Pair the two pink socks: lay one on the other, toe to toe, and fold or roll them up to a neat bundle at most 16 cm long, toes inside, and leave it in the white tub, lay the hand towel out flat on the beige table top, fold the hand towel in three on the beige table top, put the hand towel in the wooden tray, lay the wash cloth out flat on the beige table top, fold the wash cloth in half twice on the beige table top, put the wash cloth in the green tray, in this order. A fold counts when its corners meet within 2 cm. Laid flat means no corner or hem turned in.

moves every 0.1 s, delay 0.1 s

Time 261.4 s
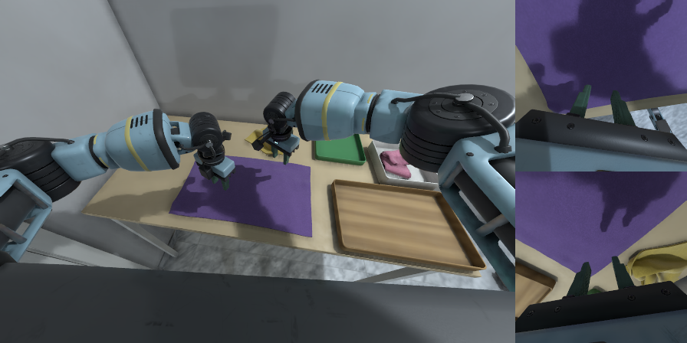C552 R519622359512598513425500566039e564546298 L471624325500600501582500443037e401564294 E503552

R495507527502496498500 L516504483499506500500
R496503518502497499500 L512502489500504500500
R498502511502498499500 L507501494500502500500
hold
L501500499
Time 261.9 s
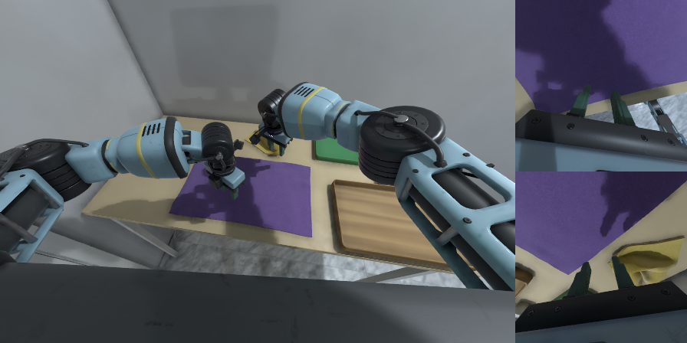C552 R518624367513598516422501563039e554551298 L477625320500600500578500437037e404566295 E503552

hold
hold
B501500503
B504498513
B508496528
B512494542
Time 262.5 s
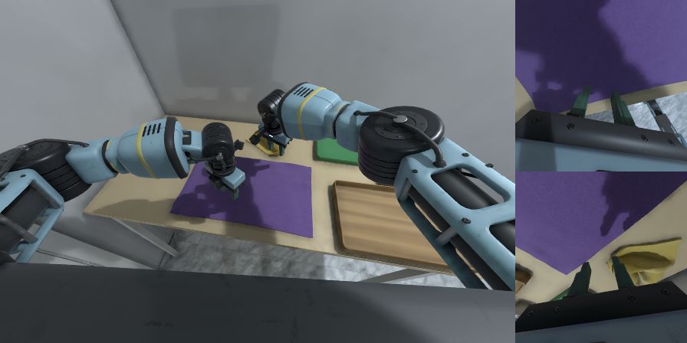C552 R518624368513598516422500563039e552551299 L477625320500600500578500437037e403566294 E503552

B515492553
B518491562
B520491568
B521490572
B520490571
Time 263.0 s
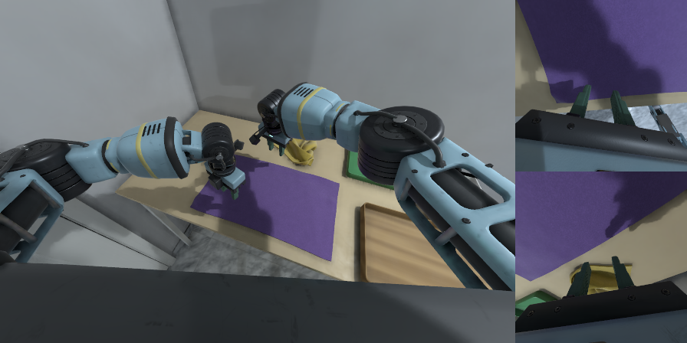C552 R517624368513598516422500563039e553551298 L477625320500600500578500437037e404566295 E503552

B519491568
B518492562
B515493553
B511494541
B507496528
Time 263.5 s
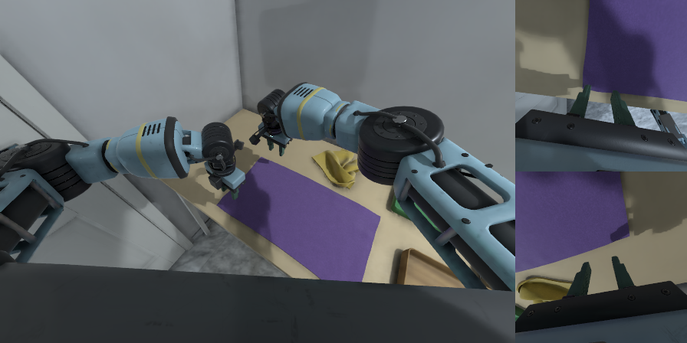C552 R518624367514598516422501563039e552551298 L477625320500600500578500437037e403566293 E503552

B504498514
hold
hold
hold
L500500500
